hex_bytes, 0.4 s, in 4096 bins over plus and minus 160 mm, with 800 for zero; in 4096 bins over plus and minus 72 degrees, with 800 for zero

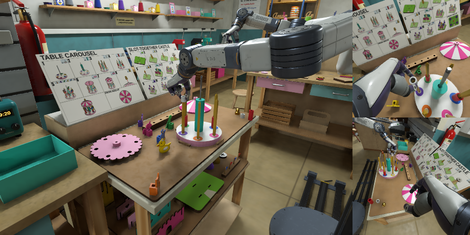R 328 109 1291, 13 92 -36, -93 -1 -36, 21, tips 15 22 124, 15 72 125, 6 43 74, -10 41 66, -21 39 59. L 31 264 846, 25 93 27, 78 -2 -62, 9, tips 15 -30 124, 15 -62 125, 6 -45 63, -10 -42 56, -22 -42 51. Base. Camera 471, 0 39 92, 100 0 0

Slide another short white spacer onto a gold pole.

800800800800800800C7A8008008008008008008008008008008008008008008006C47EDB0E800800800FFF800800800800800800800800800800800800800800800800800800
